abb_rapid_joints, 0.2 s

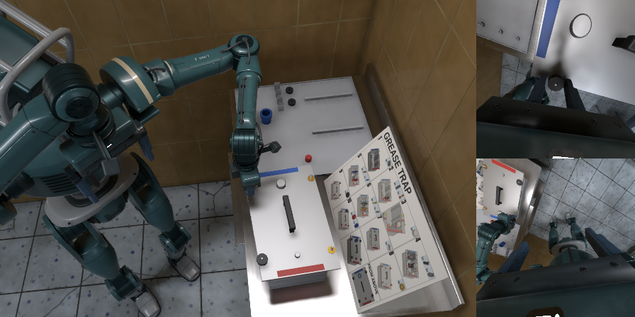R joints 133 3 -79 67 -52 115 -103, 351 29 562, 0 0 -100, 0 -100 0, 110. L joints 66 77 -73 125 82 -88 106, 350 319 162, -1 0 -100, 86 -51 0, 35. Torso joints 493. Base. Camera 794 -47 1144, -45 34 -83, 69 72 -7
T_ROB_R: MoveAbsJ [132.7,3.4,-79.1,67.4,-52.1,115.0,-103.0], vmax, fine, tool0;
T_ROB_R: g_MoveTo 110.0;
T_ROB_L: MoveAbsJ [65.7,76.8,-73.2,124.7,82.0,-87.6,106.5], vmax, fine, tool0;
T_ROB_L: g_MoveTo 35.0;
Set_torso [493.1];
Set_base [0.0,0.0,0.0];

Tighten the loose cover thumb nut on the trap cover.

T_ROB_R: MoveAbsJ [132.7,3.4,-79.1,67.3,-52.1,115.1,-103.0], vmax, fine, tool0;
T_ROB_L: MoveAbsJ [66.2,76.9,-73.7,124.7,82.1,-87.4,110.9], vmax, fine, tool0;
T_ROB_L: g_MoveTo 24.0;
Set_base [0.2,0.1,0.0];
